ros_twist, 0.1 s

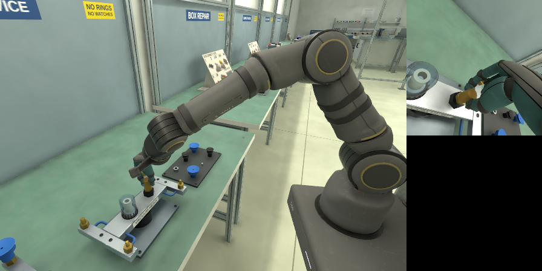R 580 10 924, 0 -2 -100, 77 -64 2, 2, tips 5 28 104, 21 49 105, 5 38 58. Base. Camera 374 424 1301, 12 -87 -48, -99 -13 0

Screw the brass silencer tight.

twist: {linear: {x: 0.000, y: 0.000, z: 0.000}, angular: {x: 0.00, y: 0.00, z: 0.00}}
gripper: {position: 0.000}
thumb: {thumb_x: 0.000, thumb_y: 0.000, thumb_z: 0.000}
index: {index_x: -0.012, index_y: -0.001, index_z: 0.000}
middle: {middle_x: 0.000, middle_y: 0.000, middle_z: 0.000}
cmd_vel: {linear: {x: 0.000, y: 0.000}, angular: {z: 0.00}}
